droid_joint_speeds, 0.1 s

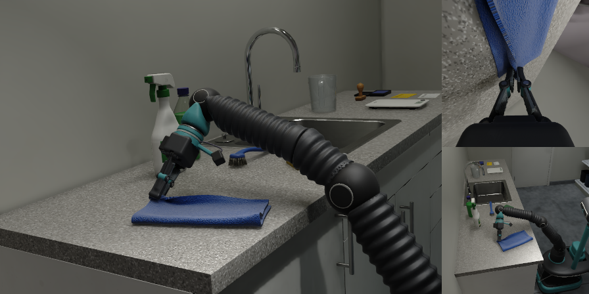R joints 3 28 44 44 98 -3, 672 123 944, 14 68 -72, -23 73 64, 4. Torso joints 141. Camera -111 993 1282, 56 -80 -21, -83 -56 -8

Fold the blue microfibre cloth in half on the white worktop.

[0.00, 0.00, 0.00, 0.00, 0.00, 0.00, 0.73, 0.000]
